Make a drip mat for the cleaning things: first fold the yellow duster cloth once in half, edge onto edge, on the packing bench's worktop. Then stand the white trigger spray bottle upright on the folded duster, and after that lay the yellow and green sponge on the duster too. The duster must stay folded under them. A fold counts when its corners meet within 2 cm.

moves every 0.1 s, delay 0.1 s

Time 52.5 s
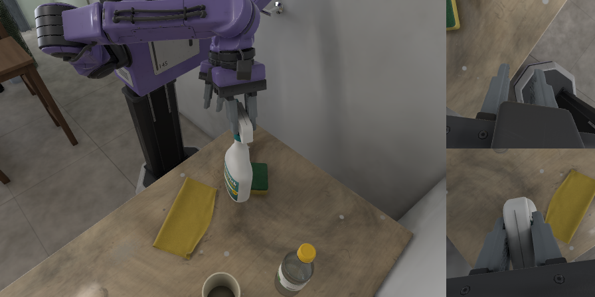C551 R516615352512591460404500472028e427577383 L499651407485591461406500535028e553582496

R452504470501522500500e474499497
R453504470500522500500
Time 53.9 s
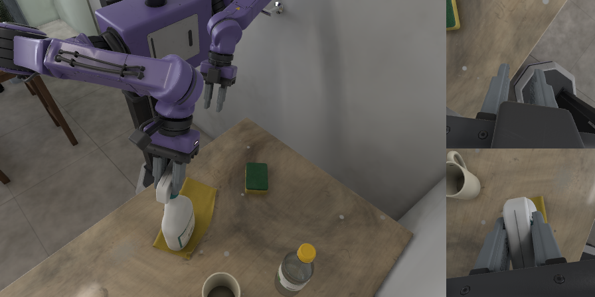C551 R478631326486591460406500533031e406583376 L499651407485591461406500535028e553582496

hold
hold
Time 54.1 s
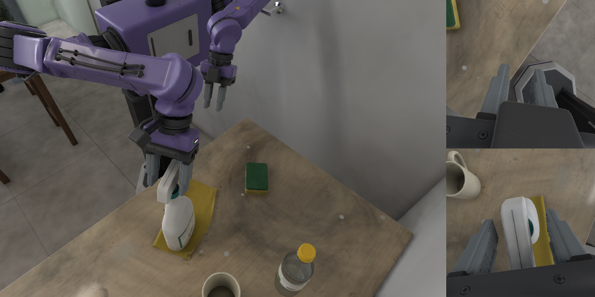C551 R478630326487591460406501533058e406583376 L499651408485591461406500535028e553581496

hold
hold
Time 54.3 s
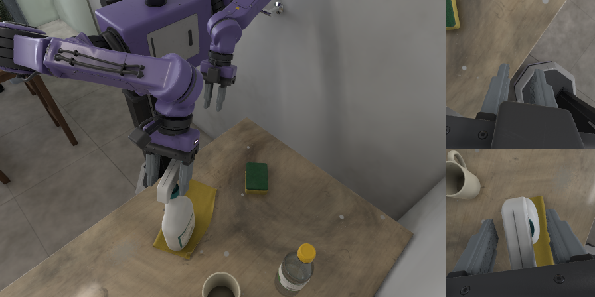C551 R478630326487591460406501533058e406583376 L498651408485591461406500535028e553582496

hold
hold
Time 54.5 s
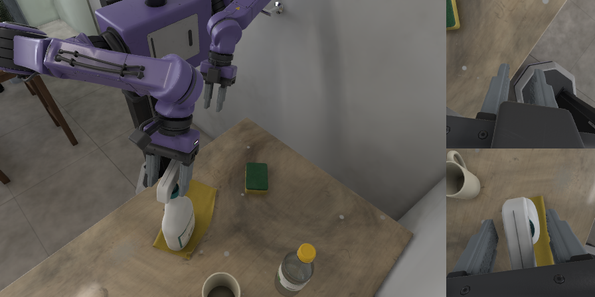C551 R478631326487591460406500533058e406583376 L499651407485591461406500535028e553582496

R500500500
R501496501 L505502496499499500509
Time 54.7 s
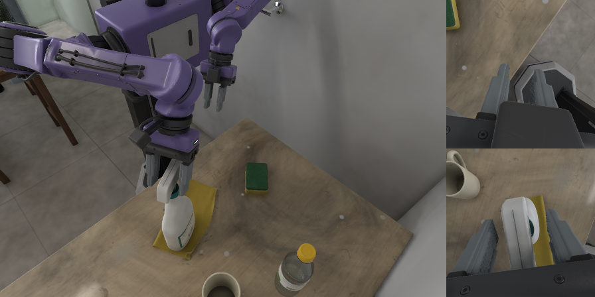C551 R478630326487591460406500533058e406583376 L498651408485591461406500535028e553582496

R502489505 L513507490498497500500
R504478510 L524512481496494501516
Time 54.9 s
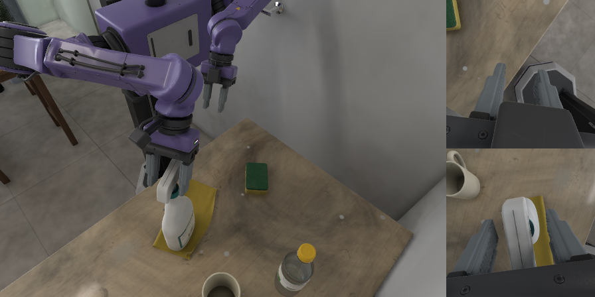C551 R478630326486591460406500533058e406583376 L499651407486591460406500534037e553582496

R505468515 L535517473495491502500e508513494
R506461518 L542521468494490502516e509517492
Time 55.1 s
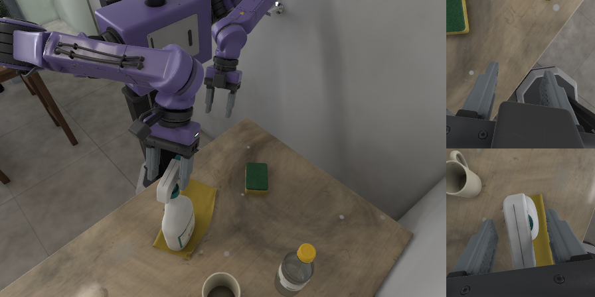C551 R478627328487591460406500533058e407582377 L503653404487590458405501532052e554583496

R505458518 L545523466493489501500e509518491
R502457519 L545523465493488501515e507518489
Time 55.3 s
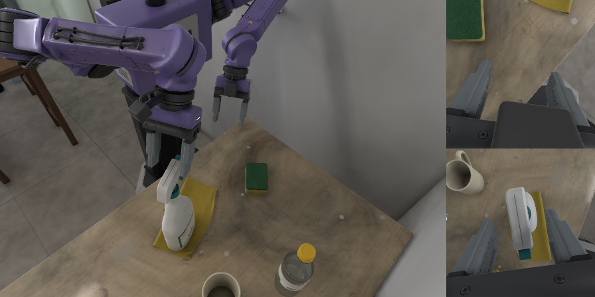C551 R479618332487591460406501533058e407578380 L512658397488588453403500524068e556586494

R495454520 L544522465493488501500e505518488
R489453522 L540520468494489501509e504517488
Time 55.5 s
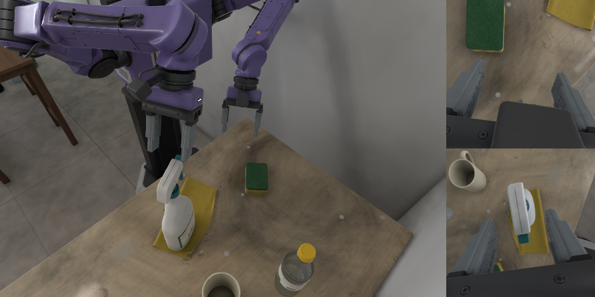C551 R480610335487591460406500533058e408575383 L520662390492586449401500517083e557589492

R486451522 L534517473494491501500
R486456520 L524511481495494500500
